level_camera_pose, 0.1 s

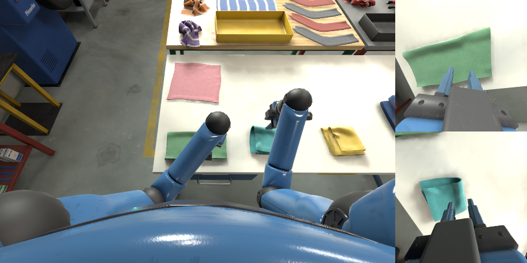R 307 659 396, 0 97 23, 2 -23 97, 33. L 47 692 319, -7 98 17, 91 13 -38, 36. Base. Head 0 62. Camera 1574, 0 88 47, 100 0 0
R577665349500597523502477597033 L512673330493598517591513462036 B500500500 E500500

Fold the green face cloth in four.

R582664354500598522503478597033 L518674332492599513596511475037
